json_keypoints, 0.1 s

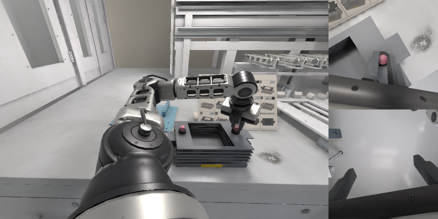R 159 -555 1023, 0 0 -100, 0 100 0, 110. L 441 446 958, 37 24 -90, 54 -84 0, 17. Base. Head 77 28. Camera 60 88 1260, 20 86 -47, 97 -23 0
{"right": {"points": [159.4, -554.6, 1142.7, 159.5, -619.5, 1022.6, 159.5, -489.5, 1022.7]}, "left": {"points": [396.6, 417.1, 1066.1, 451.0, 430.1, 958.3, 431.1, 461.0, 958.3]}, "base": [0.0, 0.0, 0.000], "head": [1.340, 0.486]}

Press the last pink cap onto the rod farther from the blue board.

{"right": {"points": [160.1, -554.0, 1143.2, 160.1, -619.0, 1023.2, 160.1, -489.0, 1023.2]}, "left": {"points": [398.0, 418.5, 1064.7, 446.8, 438.1, 956.4, 436.0, 454.9, 956.4]}, "base": [-0.1, 0.0, 0.000], "head": [1.338, 0.486]}
